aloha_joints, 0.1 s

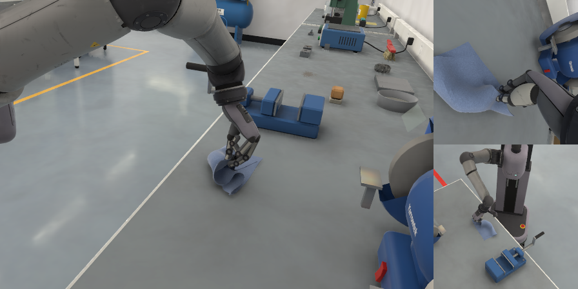R joints 128 31 40 98 101 75 -79, 500 -166 848, -30 10 -95, 58 -77 -27, 0, tips 12 34 106, 21 41 105, 5 44 108, -8 36 47. Torso joints 657. Camera 161 -702 1197, 44 78 -45, 89 -45 8
[2.237, 0.536, 0.701, 1.712, 1.761, 1.305, -1.378, 0.00, 0.012, 0.034, 0.106, 0.021, 0.041, 0.105, 0.005, 0.044, 0.108, -0.008, 0.036, 0.047, 0.657]

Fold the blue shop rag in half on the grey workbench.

[2.263, 0.513, 0.697, 1.752, 1.730, 1.314, -1.363, 0.00, 0.014, 0.049, 0.100, 0.018, 0.033, 0.102, 0.005, 0.033, 0.102, -0.008, 0.036, 0.047, 0.657]
